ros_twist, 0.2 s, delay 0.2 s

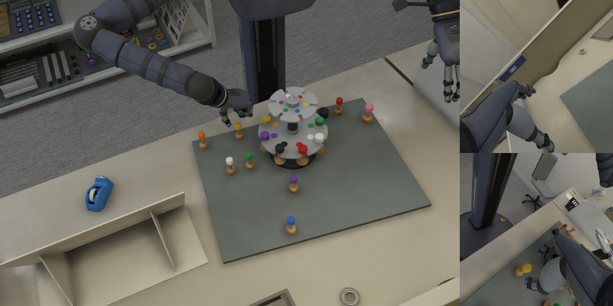R 351 -194 100, 0 0 -100, -39 92 0, 28, tips 15 17 124, 15 77 125, 6 44 74, -10 40 66, -21 39 60. L 570 250 303, 0 0 -100, -100 0 0, 96, tips 15 12 123, 21 -106 124, 4 -106 125, -13 -107 122, -28 -104 102. Camera 1250 -313 1045, -63 6 -77, 21 97 -10

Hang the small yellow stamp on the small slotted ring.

right_twist: {linear: {x: 0.000, y: -0.001, z: -0.036}, angular: {x: 0.00, y: 0.00, z: 0.00}}
right_gripper: {position: 0.019}
right_thumb: {thumb_x: 0.003, thumb_y: 0.015, thumb_z: -0.002}
right_index: {index_x: 0.003, index_y: -0.024, index_z: -0.002}
right_middle: {middle_x: 0.000, middle_y: 0.000, middle_z: 0.000}
right_ring: {ring_x: 0.000, ring_y: 0.000, ring_z: 0.000}
right_little: {little_x: 0.000, little_y: 0.000, little_z: 0.000}
left_twist: {linear: {x: 0.000, y: 0.000, z: 0.000}, angular: {x: 0.00, y: 0.00, z: 0.00}}
left_gripper: {position: 0.096}
left_thumb: {thumb_x: 0.000, thumb_y: 0.000, thumb_z: 0.000}
left_index: {index_x: 0.000, index_y: 0.000, index_z: 0.000}
left_middle: {middle_x: 0.000, middle_y: 0.000, middle_z: 0.000}
left_ring: {ring_x: 0.000, ring_y: 0.000, ring_z: 0.000}
left_little: {little_x: 0.000, little_y: 0.000, little_z: 0.000}
